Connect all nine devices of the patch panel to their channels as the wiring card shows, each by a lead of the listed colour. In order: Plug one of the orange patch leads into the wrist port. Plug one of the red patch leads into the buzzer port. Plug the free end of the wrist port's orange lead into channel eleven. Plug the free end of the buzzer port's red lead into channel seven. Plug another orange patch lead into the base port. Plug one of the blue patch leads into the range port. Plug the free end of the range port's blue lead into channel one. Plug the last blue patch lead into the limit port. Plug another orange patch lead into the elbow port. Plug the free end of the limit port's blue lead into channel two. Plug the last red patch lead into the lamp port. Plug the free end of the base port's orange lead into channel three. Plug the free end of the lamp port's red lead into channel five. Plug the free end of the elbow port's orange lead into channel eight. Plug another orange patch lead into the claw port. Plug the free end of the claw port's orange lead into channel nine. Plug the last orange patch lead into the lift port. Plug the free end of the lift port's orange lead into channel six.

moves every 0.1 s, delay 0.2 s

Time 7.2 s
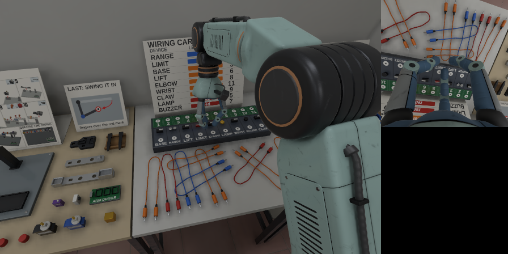C546 R516608358502595468401507515022t500481647i516509646m484509646e535533296

R513509497495527506500
R513509497495527506500
R513509496494527506500
R513508496493527506500
R512508497493526505500
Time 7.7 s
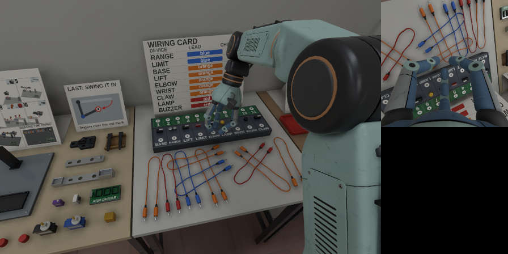C546 R522613356473590467422500563022t500481647i516509646m484509646e544530294

R512508497493526505500
R512508496492526505500
R512508496491526505500
R512509497491526505500
R511508496491526505500
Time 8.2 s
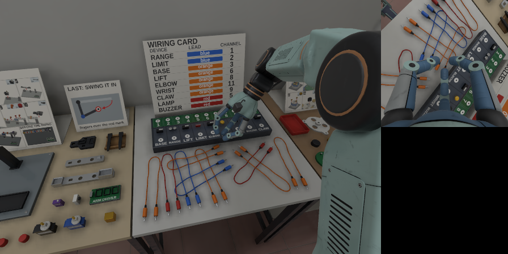C546 R528617354449582475462505593022t500481647i516509646m484509646e551528292

R511508496490526505500
R511508496490525505500
R511508496489525505500
R511508496489525505500
R511508496489525505500
